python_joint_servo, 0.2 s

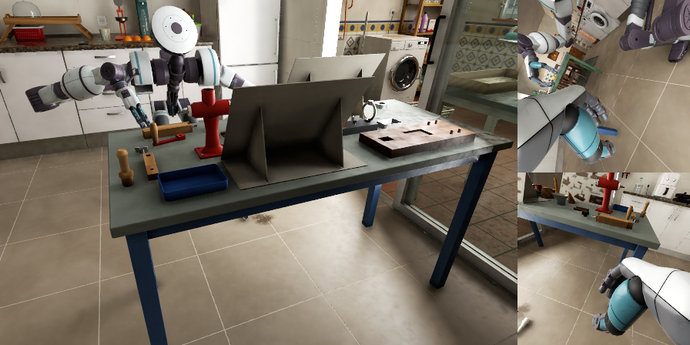R joints 83 77 -19 144 78 -78 67, 587 -232 723, -8 33 -94, 100 0 -8, 46, tips 22 25 153, 34 91 155, 9 91 155. L joints 60 59 -15 134 93 -70 -70, 587 182 558, 40 -20 -89, 34 94 -6, 45, tips 21 -24 154, 34 -91 155, 8 -89 154. Torso joints 68. Base. Camera 2122 -294 1230, -81 34 -47, 38 92 1
right.servo_j([1.454, 1.345, -0.337, 2.513, 1.355, -1.359, 1.176])
right.gripper.move(0.046)
right.move_thumb(0.022, 0.025, 0.153)
right.move_index(0.034, 0.091, 0.155)
right.move_middle(0.009, 0.091, 0.155)
left.servo_j([1.039, 1.031, -0.267, 2.342, 1.616, -1.220, -1.230])
left.gripper.move(0.045)
left.move_thumb(0.021, -0.024, 0.154)
left.move_index(0.034, -0.091, 0.155)
left.move_middle(0.008, -0.089, 0.154)
torso.move(0.068)
base.move(0.000, 0.000, 0.000)

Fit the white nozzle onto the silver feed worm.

right.servo_j([1.444, 1.351, -0.334, 2.512, 1.357, -1.346, 1.176])
right.move_thumb(0.022, 0.025, 0.154)
left.servo_j([1.159, 0.996, -0.393, 2.283, 1.578, -1.345, -0.954])
left.gripper.move(0.052)
left.move_thumb(0.021, -0.022, 0.153)
left.move_index(0.034, -0.094, 0.155)
left.move_middle(0.009, -0.094, 0.154)
